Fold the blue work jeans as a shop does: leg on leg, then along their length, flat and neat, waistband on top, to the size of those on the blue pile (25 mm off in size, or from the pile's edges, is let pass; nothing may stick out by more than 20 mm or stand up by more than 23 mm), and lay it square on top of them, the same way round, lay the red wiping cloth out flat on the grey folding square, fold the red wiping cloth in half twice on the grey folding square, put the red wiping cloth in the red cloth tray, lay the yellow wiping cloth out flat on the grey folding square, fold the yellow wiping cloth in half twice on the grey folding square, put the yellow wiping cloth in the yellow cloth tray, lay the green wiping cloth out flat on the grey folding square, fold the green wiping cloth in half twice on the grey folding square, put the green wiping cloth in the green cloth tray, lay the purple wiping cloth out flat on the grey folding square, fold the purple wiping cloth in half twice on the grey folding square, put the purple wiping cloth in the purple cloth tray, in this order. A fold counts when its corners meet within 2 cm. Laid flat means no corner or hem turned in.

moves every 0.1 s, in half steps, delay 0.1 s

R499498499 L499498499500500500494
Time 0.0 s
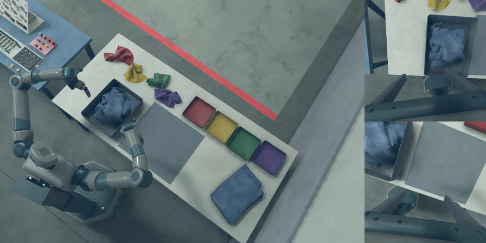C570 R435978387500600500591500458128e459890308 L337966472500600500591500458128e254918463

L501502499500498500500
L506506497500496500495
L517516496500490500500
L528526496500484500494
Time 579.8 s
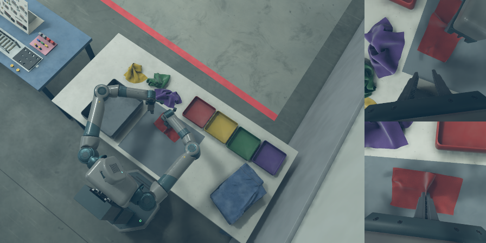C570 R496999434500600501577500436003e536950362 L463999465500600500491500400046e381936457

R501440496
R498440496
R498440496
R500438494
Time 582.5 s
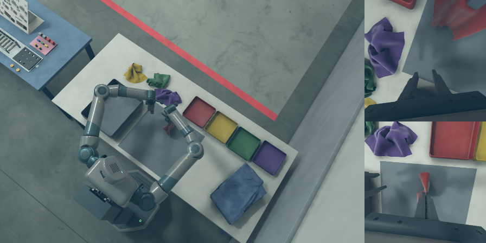C570 R499999432500600501577500436003e539933358 L463999465500600500491500400046e381936457

R539512466506500508500
R542514466508500510500e549516447
R542514463508500510500
R544512464509500511500
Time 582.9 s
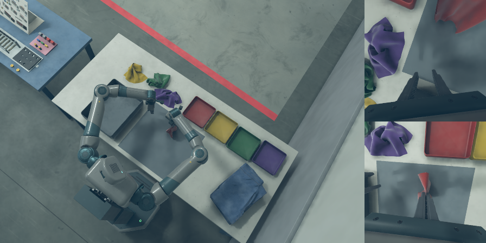C570 R505999427496600504577505436003e546935351 L463999465500600500491500400046e381936457

R542512466509500511500
R542518466509500514500
R542524466511500515500
R544532464512500516500
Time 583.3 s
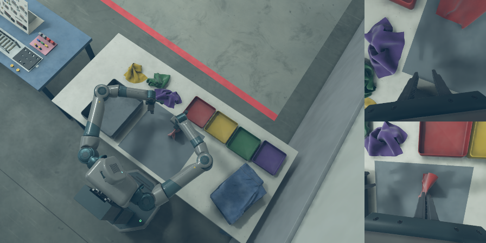C570 R512999422490599509576513437003e554937341 L463999465500600500491500400046e381937457

R541536464513500515500
R538540464513500515500
R535542464513500515500
R535544467513500515500e531544433
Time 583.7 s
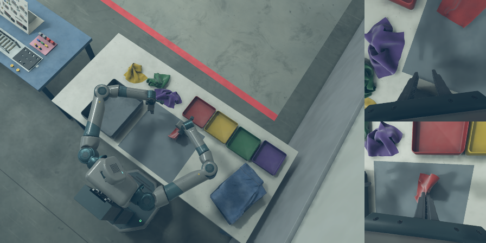C570 R518999417482597515575524438003e561944330 L463999465500600500491500400046e381937457

R535546470512500516500
R534544472514500518500
R533544473514500518500
R530540473515500516500
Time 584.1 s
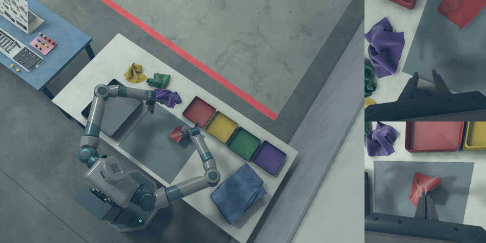C570 R524999412473594522572534440003e566951319 L463999465500600500491500400046e381936457

R529538475513500515500
R526538475513500515500
R526538475515500516500
R527536476516502518500
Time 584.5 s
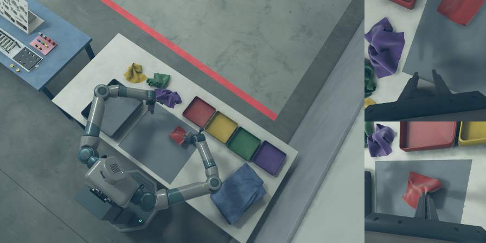C570 R528999408465589528569545443003e569958308 L463999465500600500491500400046e381936457

R529534475515502516500
R523526478513500515500
R518518484509500511500
R509510490
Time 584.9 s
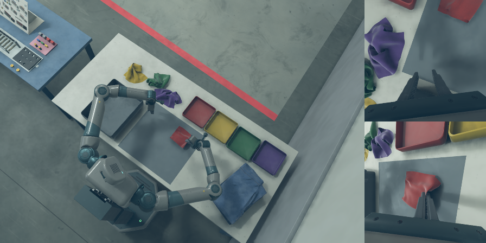C570 R532999405458584535564555447003e570965299 L463999465500600500491500400046e381936457

hold
R500500497501500501500
hold
hold
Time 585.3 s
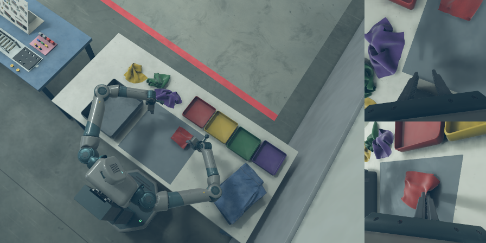C570 R534999404456582537563557448003e570967297 L463999465500600500491500400046e381936457

hold
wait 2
R494498500
hold
hold
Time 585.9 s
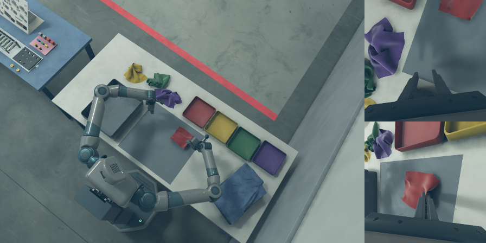C570 R533999404456582537563557448003e570967296 L463999465500600500491500400046e381936457

hold
R497498500
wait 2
R492490503497500497500
R485480508494500492500
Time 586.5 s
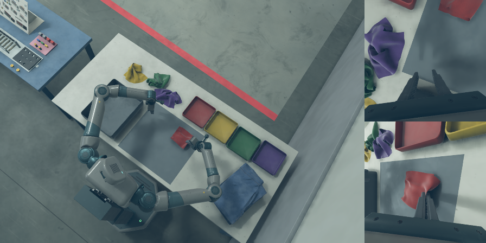C570 R533999404456582537563557448003e570967297 L463999465500600500491500400046e381936457

R474466520490500488500e497460551
R466454528485500481500
R459444533481500477500
R455438535480498474500
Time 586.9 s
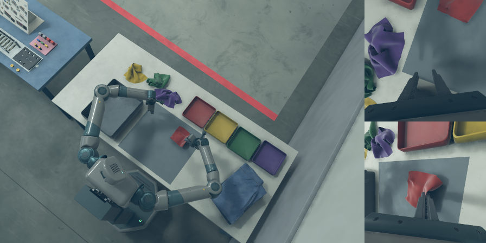C570 R529999407462587532567550445003e569962302 L463999465500600500491500400046e381936457

R456438533483496474500
R459438533485490475500 L499498499
R460442532486486477500
R462442533488482478500
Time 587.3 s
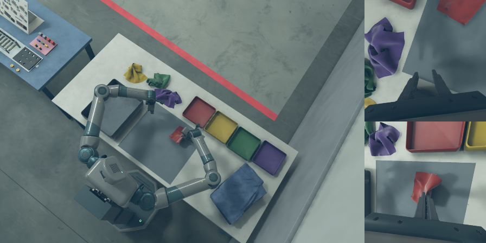C570 R523999413473594522574535443003e567952316 L463999465500600500491500400046e381936457

R462444533488480478500
R465446530489480476500
R469448525489478476500
R475452521490476478500
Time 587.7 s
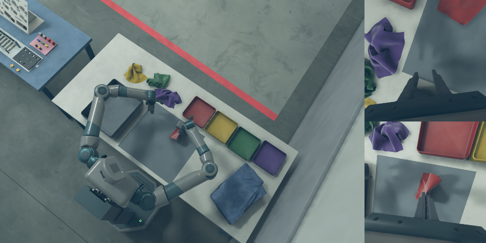C570 R517999418483598514583522449003e561944329 L463999465500600500491500400046e381936457

R482456516492470482500e464460554
R489458515495466487500
R494460513497462489500
R495460512497460492500
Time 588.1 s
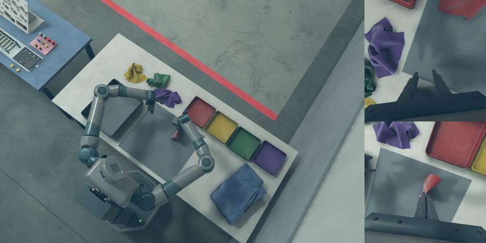C570 R515999421490599508592512462003e556937338 L463999465500600500491500400046e381936457

R496462510497458492500
R498464511498456493500
R498466511497456492500
R498468511498454490500
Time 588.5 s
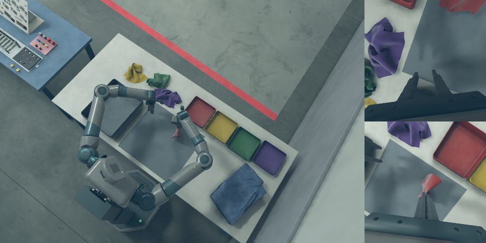C570 R515999423493600504598508484003e553934342 L463999465500600500491500400046e381936457

R499468510498454490500e476480527
R502470510498456490500
R503472508497456492500
R506476508498456493500
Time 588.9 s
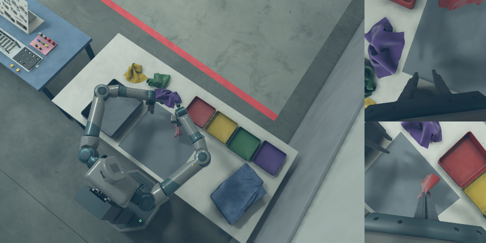C570 R515999425497600502600503508003e550931345 L463999465500600500491500400046e381937457

R507480507500456494500
R507482507500456497500
R506482505500454497500
R506482505499452499500
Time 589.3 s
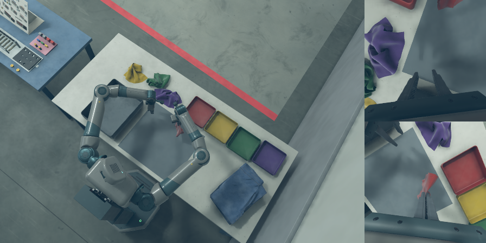C570 R516999427500600500595500531003e548930347 L463999465500600500491500400046e381937457

R506482505500450500500e492496509
R506484505500450500500
R506484505501450499500
R506486505501454499500
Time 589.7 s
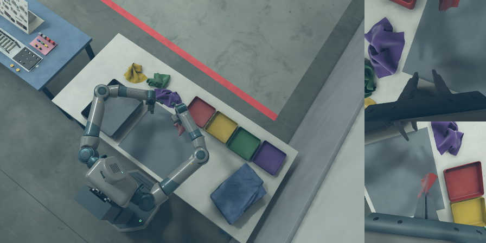C570 R517997428500600500583500555003e547929348 L463999465500600500491500400046e381937457

R504488504500458500500
R504490504500464500500
R503492503500472500500
R501494501500480500500
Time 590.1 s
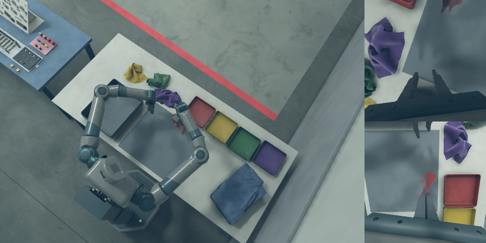C570 R518995429500600500569500573003e546929349 L463999465500600500491500400046e381937457

hold
hold
hold
hold
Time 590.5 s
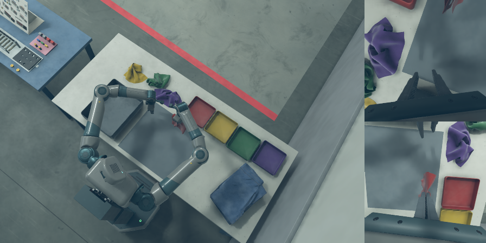C570 R518995430500600500564500577003e546929349 L463999465500600500491500400046e381937457

hold
hold
R500498497
R501498496
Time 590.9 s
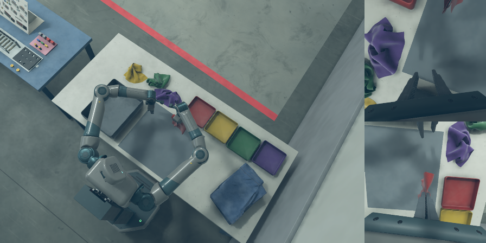C570 R518995430500600500564500577003e546929349 L463999465500600500491500400046e381937457

hold
hold
hold
hold
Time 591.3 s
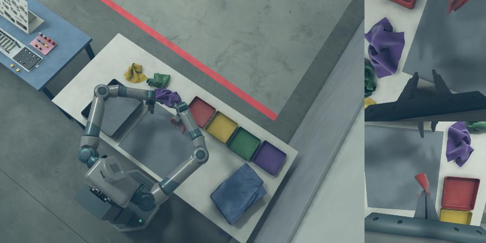C570 R518995430500600500564500577003e546929349 L463999465500600500491500400046e381937457

hold
hold
hold
hold
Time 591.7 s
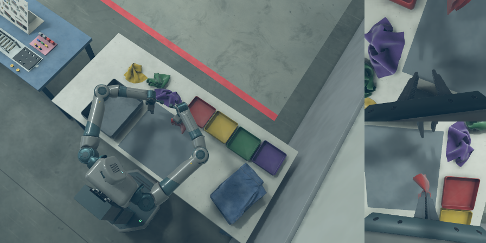C570 R518995430500600500564500577003e546929349 L463999465500600500491500400046e381937457

hold
hold
hold
hold
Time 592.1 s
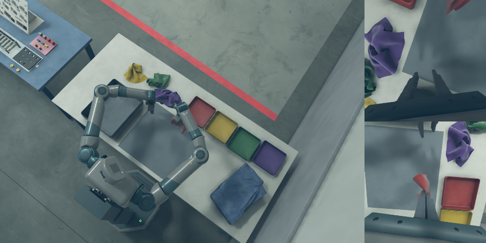C570 R518995430500600500564500577003e546929349 L463999465500600500491500400046e381937457

hold
hold
hold
hold
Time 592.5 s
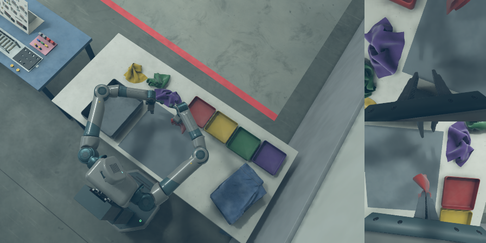C570 R518995430500600500564500577003e546929349 L463999465500600500491500400046e381937457

hold
hold
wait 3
L501494496500502497500
L504488496498506493500
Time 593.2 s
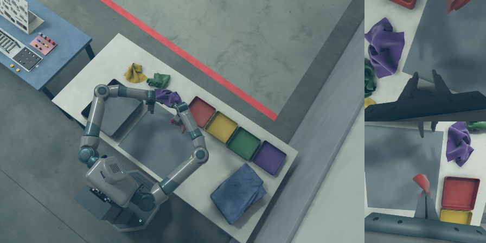C570 R518995430500600500564500577003e546929349 L463999465500600500491500400046e381937457

L510478492494510486500
L515470489489514479500
L522464485487520472500
L526458483484524467500e456512503
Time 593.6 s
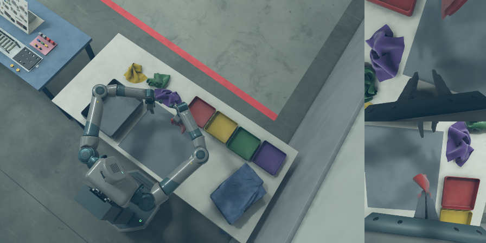C570 R518995429500600500564500577003e546929349 L465999464507600497485498401046e378937457

L529456483483526463500
L532454480481528461500
L532456480483528460500
L533460479483528460505
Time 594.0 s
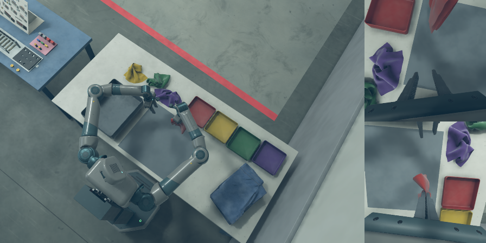C570 R518995429500600500564500577003e546929349 L469999462525596485470493405046e370939458

L530468479483524460500
L529476480483520463500
L532482480484516461500
L536486479483512460504
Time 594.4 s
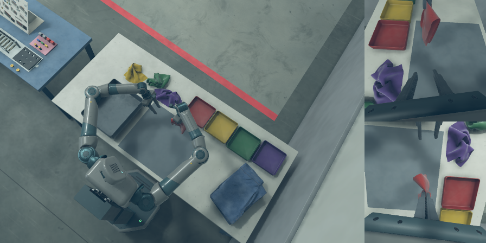C570 R518995430500600500564500577003e546929349 L474999459541587472457492410051e364945458

L540488477482510457500e481560497
L541488473482510457504
L541488473482510457500
L541488473482508457504
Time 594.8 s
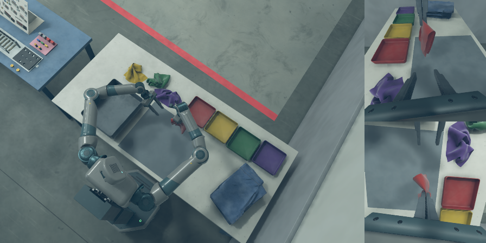C570 R518995430500600500564500577003e546929349 L480999455557573461449494414059e360954458

L540488474482508457500
L537488474483506460504
L533488476486506465500
L527490479487504469503
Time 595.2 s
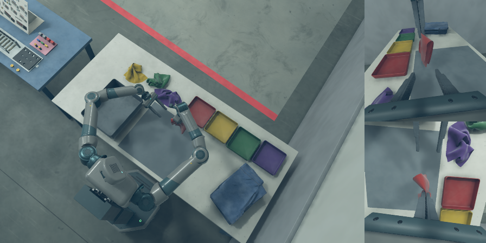C570 R518995430500600500564500577003e546929349 L486999452569555452444497417067e359965456

L522492485490504478500
L515494487494502483500
L511496491
hold
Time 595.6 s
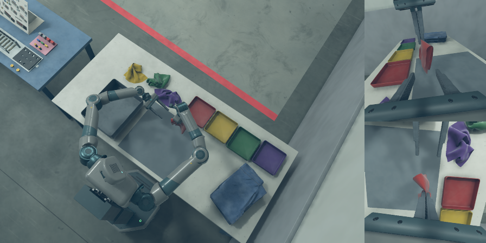C570 R518995430500600500564500577003e546929349 L489999450574544448443500418070e360973455

hold
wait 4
L500496494
hold
hold
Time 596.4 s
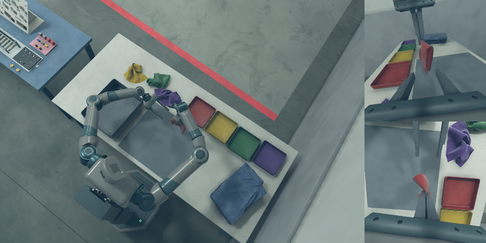C570 R518995430500600500564500577003e546929349 L490999449574543448443500418070e360974454

hold
L506494487
L513492477e514494502
L525484461
L533480449
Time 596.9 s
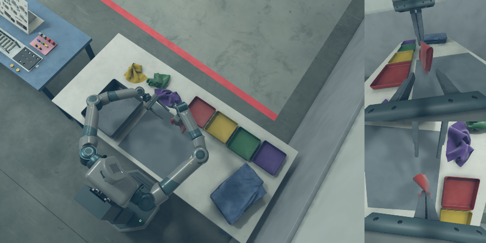C570 R518995430500600500564500577003e546929349 L490999448574543448443500418070e360974454

L541478443
L547480443500502500492
L547486448e543494504
L547490454499500499490
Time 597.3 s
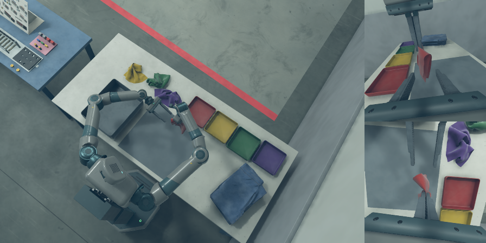C570 R518995429500600500564500577003e546929349 L496999440574543448443500418065e363973455

L544494461
L539496466500500500489
L530498473
L519500482500500500488
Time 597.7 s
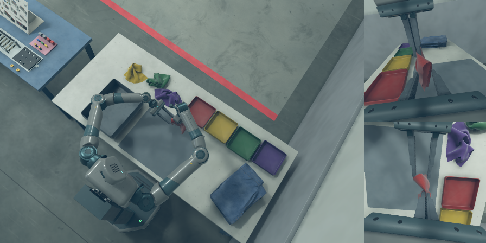C570 R518995430500600500564500577003e546929349 L503999434574542448442500418044e369972455

L509502490
L504504496500500500490
L501506499500500500490
L500508500500500500490
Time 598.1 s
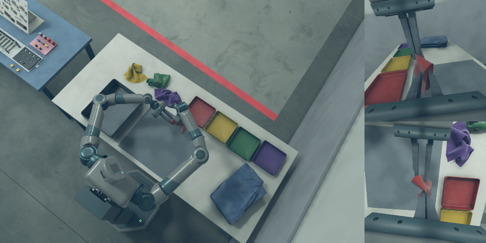C570 R518995430500600500564500577003e546929349 L506999432574542448442500418022e371972455

L500510500500500500490
L500510500500500500495
L500512500
L500516500
